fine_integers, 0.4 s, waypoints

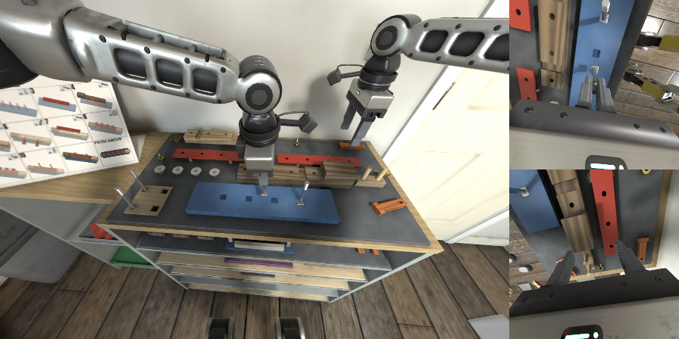R 519 -262 164, 0 0 -100, 100 -7 0, 70. L 387 -21 129, 8 -8 -99, -99 9 -9, 9. Base. Head 0 45. Camera 121 0 421, 71 0 -71, 0 -100 0
51904,-26180,16382,-22954,-21420,-44,7000,38679,-2128,12908,-21088,23156,-1822,872,0,0,0,-14,7857

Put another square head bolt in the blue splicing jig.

51884,-26179,16379,-22948,-21418,-44,7000,39112,-5111,10683,-21120,23156,-2131,0,6,-2,0,-11,7852
